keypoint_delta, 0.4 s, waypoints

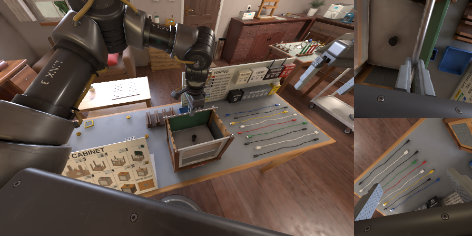R 449 222 309, 0 100 0, -98 0 21, 110. L 66 407 374, -1 100 -1, -26 0 96, 9. Base. Head 12 50. Camera 1454, 0 77 64, 100 0 0

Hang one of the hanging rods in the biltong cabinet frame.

R498499500 L514519500504500492500500509 B500500500
